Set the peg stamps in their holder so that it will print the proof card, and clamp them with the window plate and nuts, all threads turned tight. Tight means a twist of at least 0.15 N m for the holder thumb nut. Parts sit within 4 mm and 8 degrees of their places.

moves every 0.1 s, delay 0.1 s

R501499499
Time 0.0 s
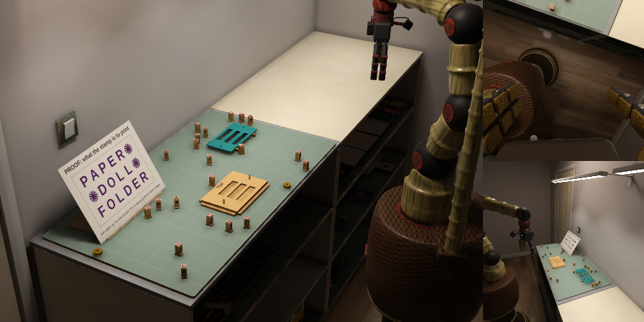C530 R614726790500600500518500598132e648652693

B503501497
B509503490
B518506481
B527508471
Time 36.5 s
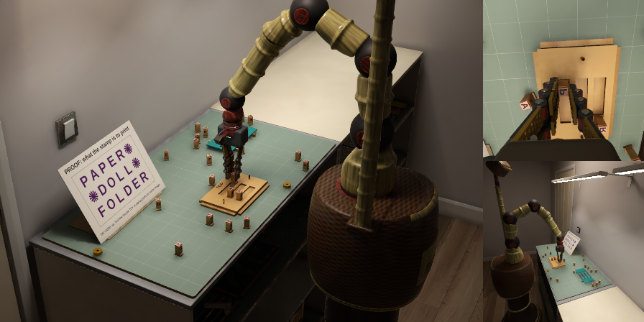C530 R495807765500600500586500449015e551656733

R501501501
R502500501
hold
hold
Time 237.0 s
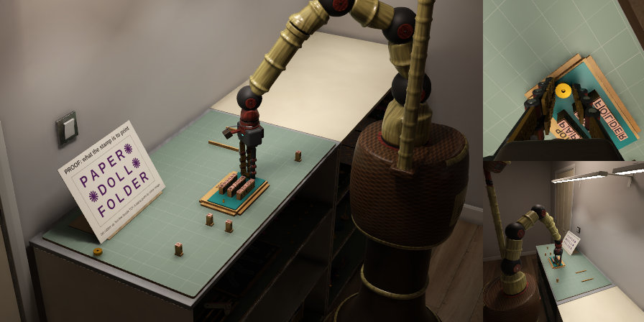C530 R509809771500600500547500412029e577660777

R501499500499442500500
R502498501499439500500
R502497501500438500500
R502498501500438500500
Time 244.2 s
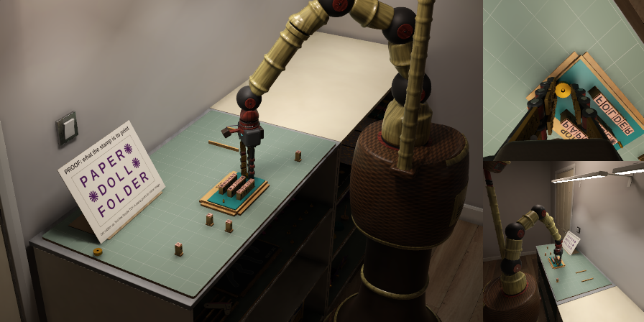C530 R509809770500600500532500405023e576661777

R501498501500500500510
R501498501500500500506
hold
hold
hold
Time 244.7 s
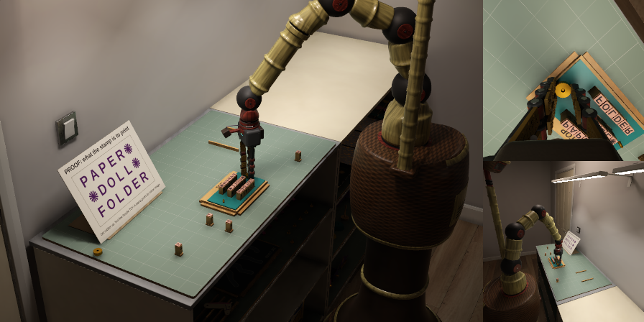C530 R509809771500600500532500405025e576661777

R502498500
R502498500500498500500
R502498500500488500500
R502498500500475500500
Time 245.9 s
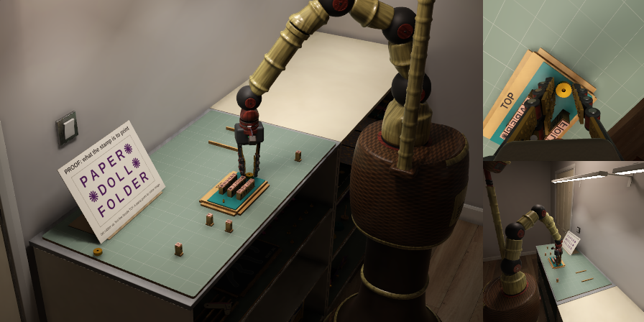C530 R509809771500600500597500526029e577660777

R501498501499438500500
R501499501500438500500
R502499500500438500500
R502498500500438500500
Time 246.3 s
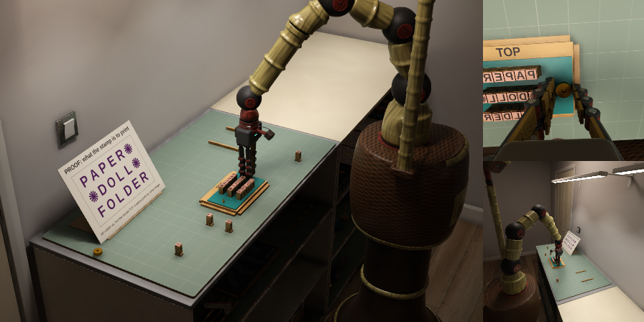C530 R509809771500600500542500591029e576660777

R501497500499438500500
R501498501499438500500
R501498501500439500500
R501499501500439500500
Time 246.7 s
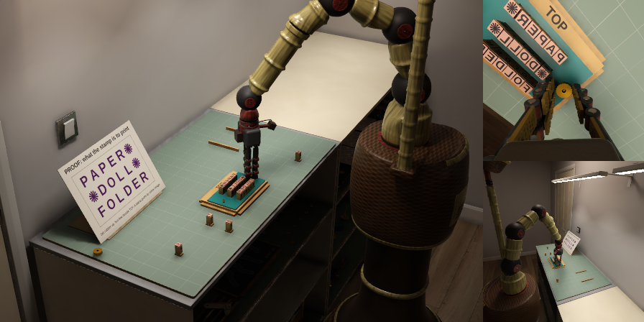C530 R509809770500600500468500595029e576660777

R501498500500438500500
R502498500500438500500
R502498500499438500500
R502498500499438500500
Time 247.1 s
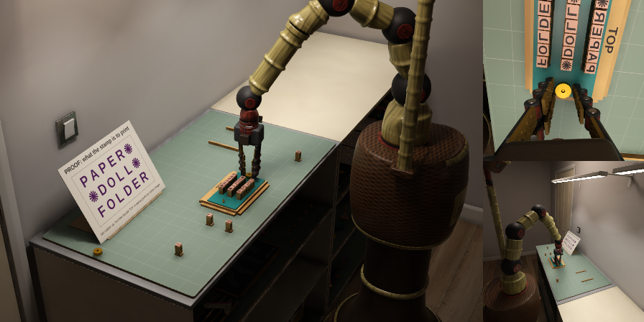C530 R509809771500600500404500527029e576660777

R501498501500438500500
R501498500500440500500
R501498500500450500500
R501498500499463500500
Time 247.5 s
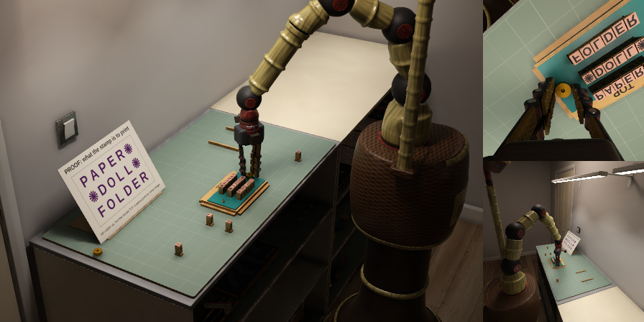C530 R509809770500600500416501446029e576660777

R502498501499480500500
hold
hold
R501498500500500501500
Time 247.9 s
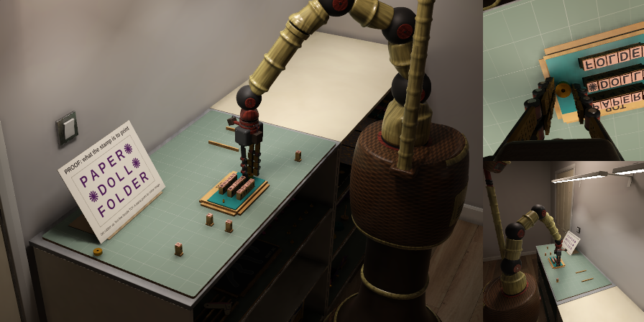C530 R509809771500600500432500427029e576660777

hold
hold
R502498500500500500488
hold
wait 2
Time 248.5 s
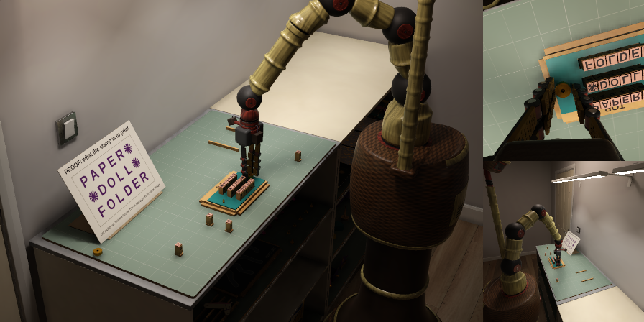C530 R509809770500600500432500426029e577660777

hold
hold
hold
R501499500500500500493
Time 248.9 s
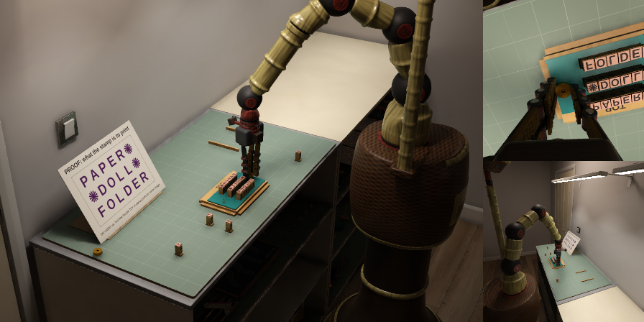C530 R509809771500600500432500426023e577660777

R501499500500507500504
R501499500500518500500
R501499500500534500500
R501499500500549500500
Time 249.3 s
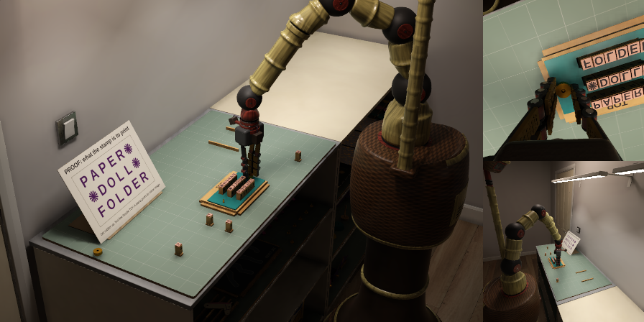C530 R509809771500600500425500434023e577660777

R501499500501558500500
R501499501501561500500
R501499501500562500500
R501499501500562500500
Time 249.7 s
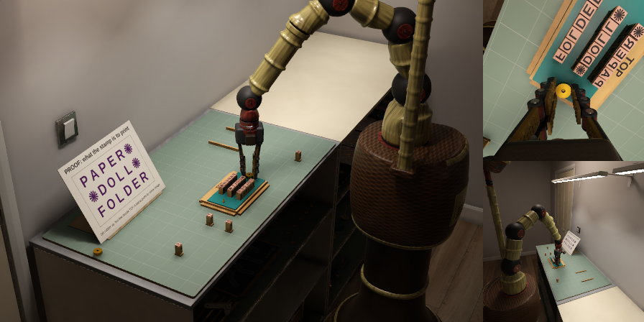C530 R509809770500600501400500503023e576660777

R501499500500562500500
R502499500501562500500
R502499500501562501500
R502499500501562501500
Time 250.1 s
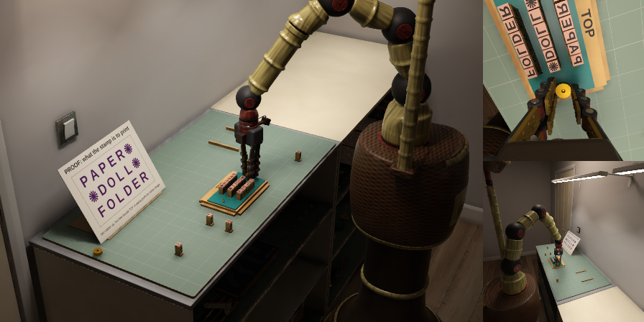C530 R509809771501600500438500578023e576660777

R502499500500562501500
R502499500500562500500
R502499500500562500500
R502499500500562500500
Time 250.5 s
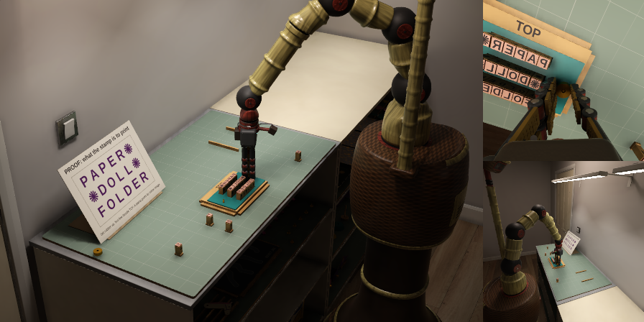C530 R509809771500600500520500598023e576660777

R502499499500562501500
R502499499500562500500
R502499499500562500500
R501499499500562500500
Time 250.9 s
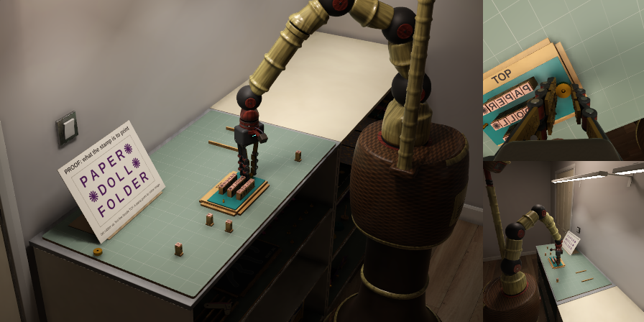C530 R509809771500600500588500548023e576660777

R501499499501562500500
R501499499500562500500
R501499499500562501500
R501499499500562501500
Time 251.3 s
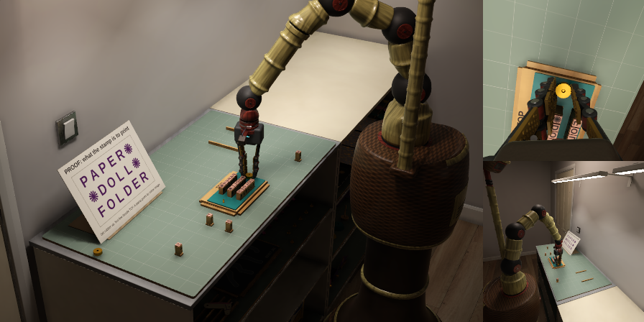C530 R509809771501600500593499464023e576660777

R500499499500555501500
R500499500500544501500
R500499500500528501500
R500499500500513500500
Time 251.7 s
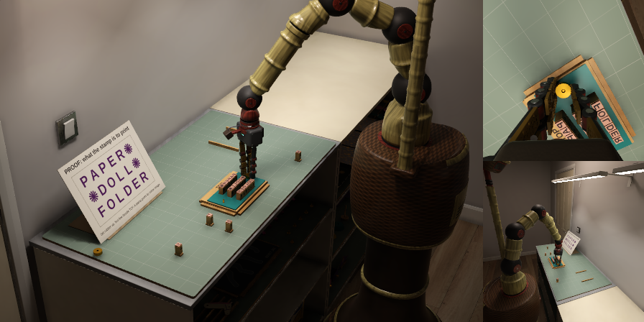C530 R509809771500600500543500410023e576660777

R500499500500504500500
hold
hold
R500499500500499501510
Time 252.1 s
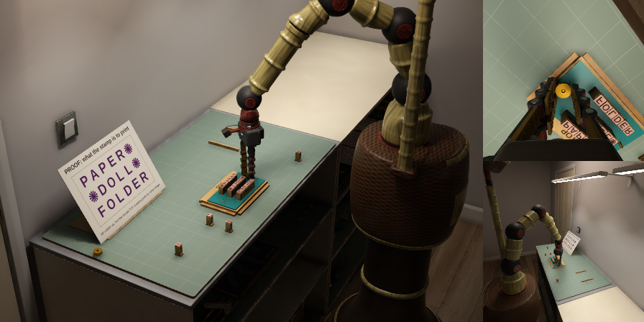C530 R509809771501600500531500405023e576660777

R500499500500499501506
hold
hold
R502498500500498500500
R502497500500488500500
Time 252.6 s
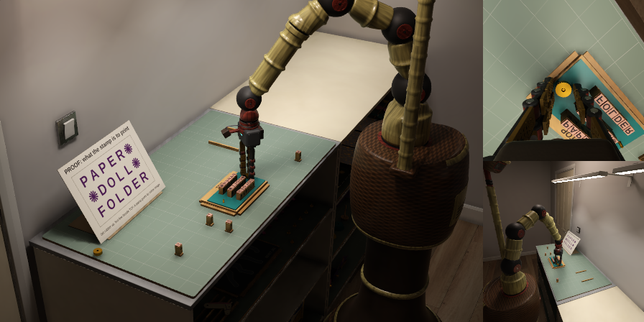C530 R509810770500600500532500405033e576660777

R502497501500475500500
R502498501500458500500
R501498501499446500500
R501498500499439500500
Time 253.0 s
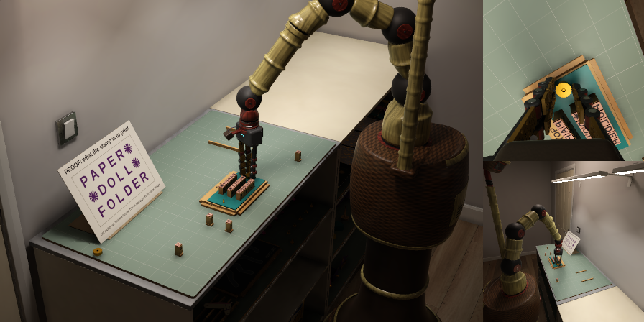C530 R509809771500600500561500420029e576660777

R501498500499438500500
R502499500500438500500
R502499501500438500500
R501498501499438500500
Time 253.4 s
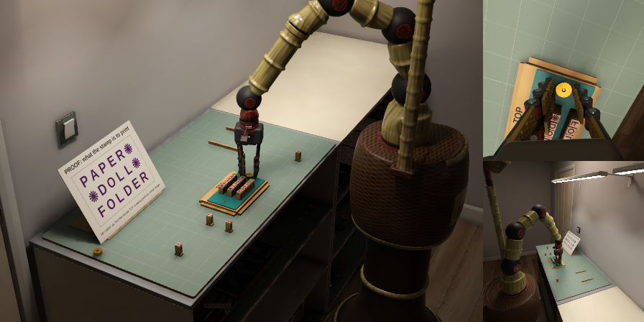C530 R509809770500600500600500494029e576660777

R501498501499438500500
R501498500499439500500
R502498500500438500500
R501498500500438500500
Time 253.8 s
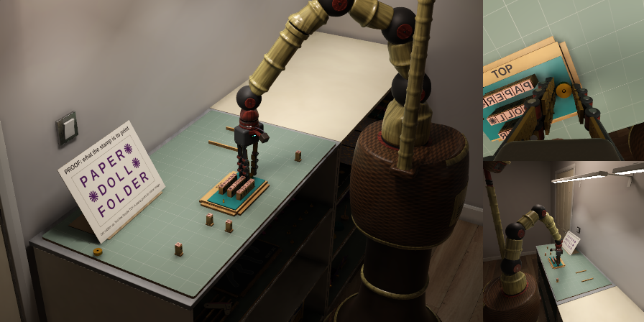C530 R509809771500600500569500572029e576660777

R501498501500438500500
R501499501499438500500
R501498501499438500500
R501498500500438500500
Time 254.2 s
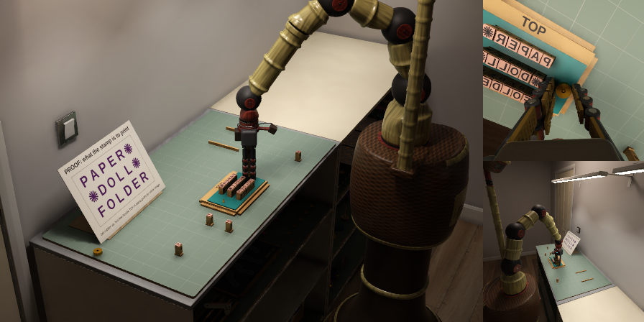C530 R509809771500600500489500599029e576660777

R501498500500438500500
R502499500500438500500
R502499501499439500500
R501498500499439500500
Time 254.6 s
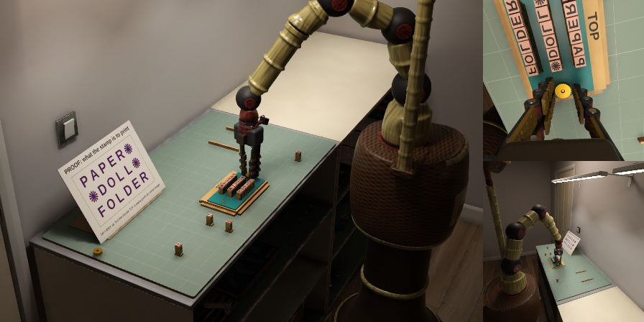C530 R509809771500600500417500556029e576660777

R501498500500438500500
R501498500500438500500
R502498500499440500500
R501498501499450500500
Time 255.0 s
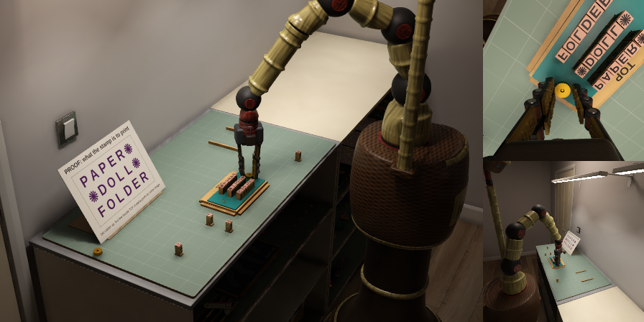C530 R509809771500600501404501473029e576660777

R501498501500463501500
R501498501500480501500
R502498500
R502498500500499500500
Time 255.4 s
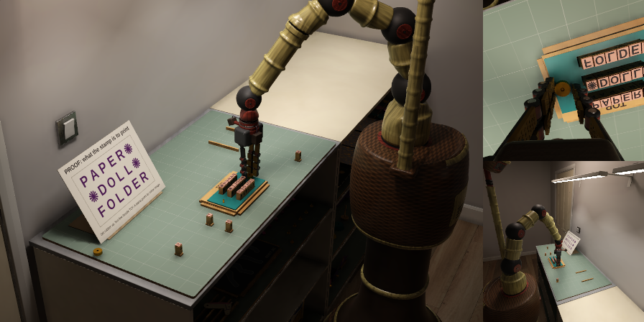C530 R508809771500600500431500427029e576660777

hold
hold
R501499501500500500488
hold
hold
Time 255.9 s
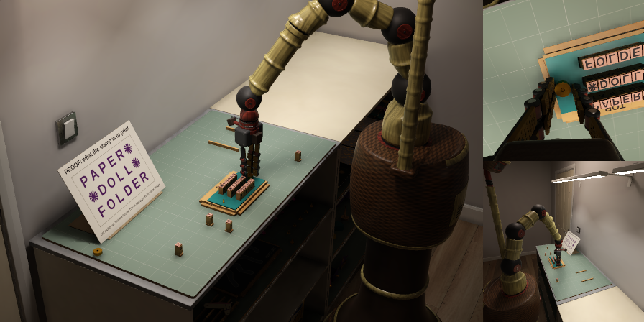C530 R509809771500600500432500426029e576660777

R502498500
hold
hold
hold
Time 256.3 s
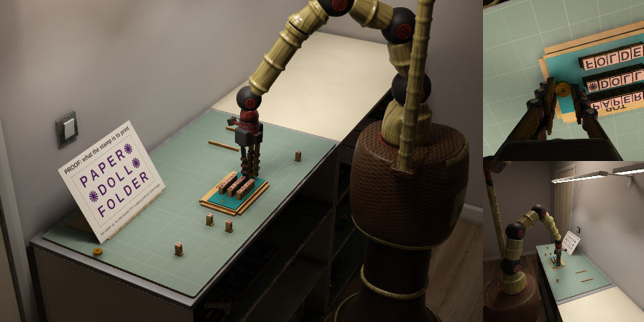C530 R509809771500600500432500426024e576660777

hold
R501498500500507500493
R501498500500518500500
R501498500500534500500
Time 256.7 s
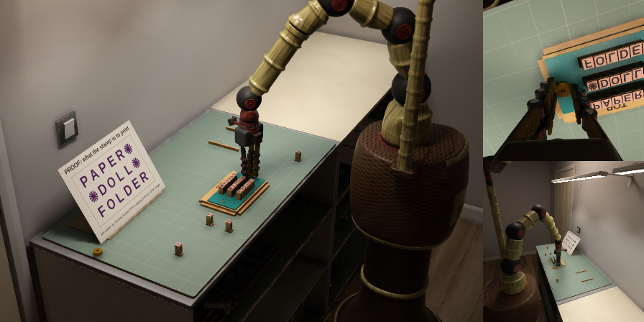C530 R509809771500600501428501431024e576660777

R501498500500549501500
R501498500500558501500
R501498500500561501500
R501498500500562500500
